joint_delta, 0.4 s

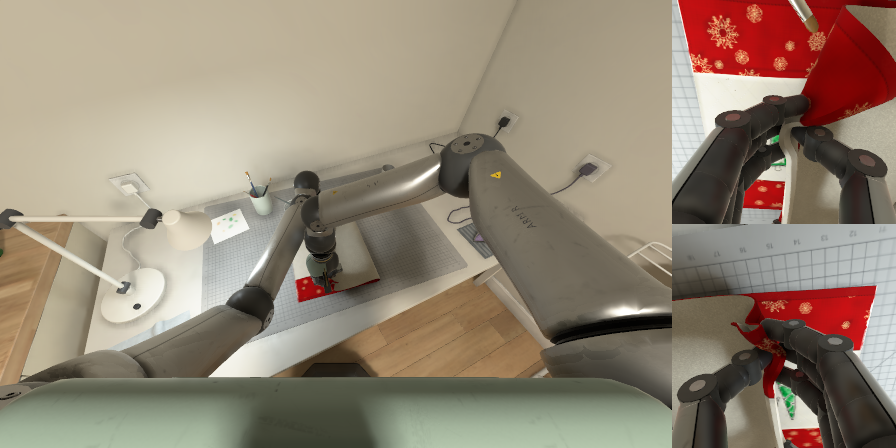R joints 89 1 -118 93 -62 -4 77, 436 38 817, 1 0 -100, -27 96 0, 1, tips 0 -17 143, 23 -9 142, 0 1 147, -23 -6 143. L joints 31 -7 -18 71 15 -103 109, 613 82 815, -1 0 -100, 26 -97 0, 2, tips 0 15 143, 23 10 142, 0 -5 147, -23 1 144. Torso joints 767. Base. Head 0 52. Camera 131 0 1486, 61 0 -79, 0 -100 0

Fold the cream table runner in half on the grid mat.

R498497500496499501501499t500515494i500499500m500488495r500496498 L497502501504500500499498t500484493i500501499m500514493r500505498 B500500500 E499500
